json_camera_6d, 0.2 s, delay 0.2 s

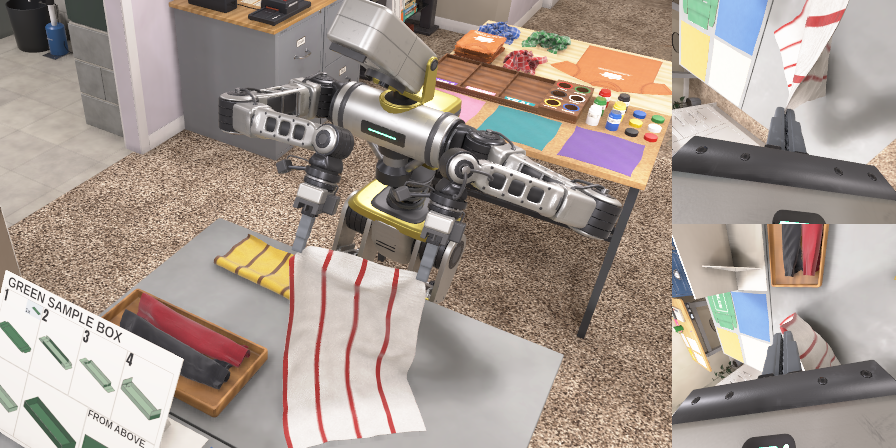R -70 41 1328, -32 94 14, 21 -7 98, 2. L 162 93 1276, -28 94 19, 24 -12 96, 2. Base. Camera 1952, 5 -80 -59
{"right": {"position": [-0.070, 0.041, 1.328], "rotation": [-0.926, -0.337, 0.171, 0.206, -0.073, 0.976], "gripper": 0.002}, "left": {"position": [0.162, 0.093, 1.276], "rotation": [-0.928, -0.318, 0.194, 0.244, -0.124, 0.962], "gripper": 0.002}, "base": [0.000, 0.000, 0.000]}

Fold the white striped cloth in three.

{"right": {"position": [-0.075, -0.002, 1.285], "rotation": [-0.897, -0.359, 0.257, 0.250, 0.068, 0.966], "gripper": 0.004}, "left": {"position": [0.150, 0.062, 1.217], "rotation": [-0.902, -0.339, 0.268, 0.276, 0.026, 0.961], "gripper": 0.005}, "base": [0.000, 0.000, 0.000]}
